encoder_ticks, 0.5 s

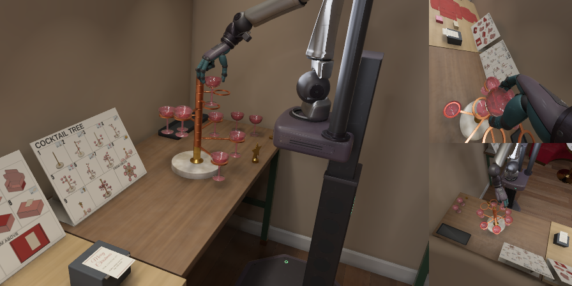R joints -24 -1 -32 119 41 47 -78, 428 53 419, 0 1 -100, 69 72 0, 66, tips 15 7 124, 23 88 125, 6 88 125, -10 43 56, -22 41 51. Torso joints 782. Base. Camera -151 1326 775, 37 -84 -41, -90 -42 6
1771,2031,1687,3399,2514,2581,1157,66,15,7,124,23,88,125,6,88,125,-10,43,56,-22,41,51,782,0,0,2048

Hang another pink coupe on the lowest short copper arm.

1775,2051,1684,3418,2552,2562,1112,51,16,18,124,24,82,126,6,82,124,-11,42,56,-21,41,51,782,0,0,2048
